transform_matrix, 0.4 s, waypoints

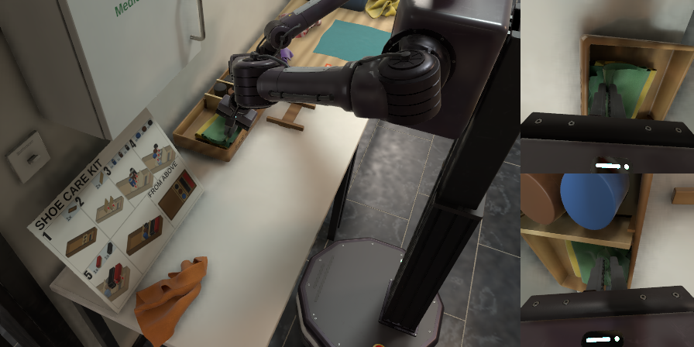R 567 -124 821, 31 34 -89, -94 -1 -33, 9. L 562 -39 820, 33 -3 -94, 94 1 33, 4. Base. Camera 53 876 1781, 27 -61 -74, -91 -40 0
right matrix: 0.122 -0.943 0.309 0.567 -0.939 -0.008 0.344 -0.124 -0.322 -0.332 -0.886 0.821; gripper: 0.009
left matrix: 0.002 0.945 0.328 0.562 1.000 0.007 -0.026 -0.039 -0.026 0.328 -0.944 0.820; gripper: 0.004
base: 0.000 0.000 0.000

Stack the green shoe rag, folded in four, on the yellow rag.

right matrix: 0.121 -0.945 0.304 0.566 -0.939 -0.009 0.345 -0.124 -0.323 -0.327 -0.888 0.819; gripper: 0.007
left matrix: 0.003 0.946 0.324 0.561 1.000 0.006 -0.027 -0.039 -0.027 0.324 -0.946 0.817
